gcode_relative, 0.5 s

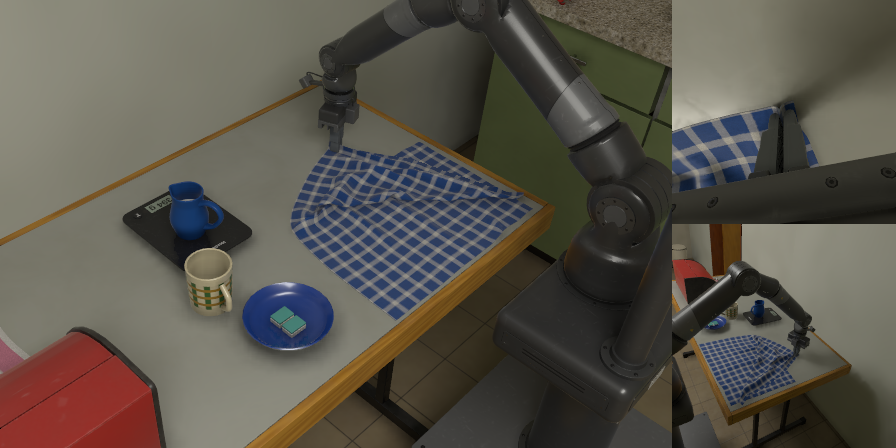R 710 19 14, -1 0 -100, 35 -94 0, 3. Camera -289 1134 1077, 50 -57 -66, -72 -69 5

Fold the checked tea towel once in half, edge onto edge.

G91 G1 X-58.8 Y4.7 Z60.9 A-0.2 B-2.2 C7.2 S5.6
